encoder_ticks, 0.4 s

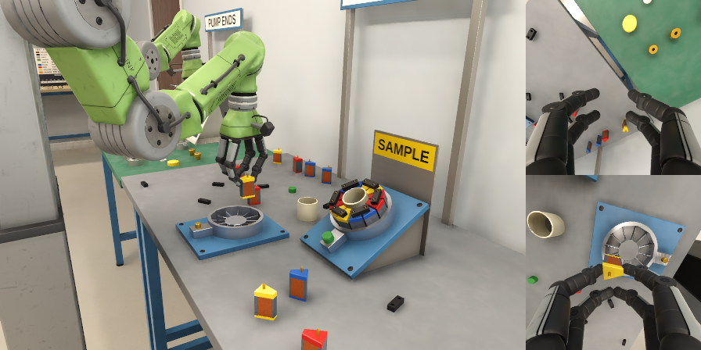R joints -33 -46 62 97 126 145 -37, 292 -42 996, -2 7 -100, -97 -24 0, 23, tips 18 -19 147, 18 20 147, -18 6 143, -18 -7 143. L joints 45 -20 85 50 125 152 -55, 390 461 1080, 10 -9 -99, 64 77 0, 39, tips 18 28 147, 18 -28 146, -18 -28 146, -18 27 146. Torso joints 844. Base. Camera -62 -785 1263, 46 83 -31, 88 -48 -1
1676,1522,2758,3147,3483,3699,1622,23,18,-19,147,18,20,147,-18,6,143,-18,-7,143,2563,1819,3016,2617,3475,3773,1424,39,18,28,147,18,-28,146,-18,-28,146,-18,27,146,844,0,0,2048

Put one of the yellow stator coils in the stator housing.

1675,1553,2689,3158,3530,3642,1666,7,18,-8,143,18,5,142,-18,4,142,-18,-5,142,2563,1819,3016,2618,3475,3773,1424,40,18,28,146,18,-28,147,-18,-28,147,-18,28,147,844,0,0,2048
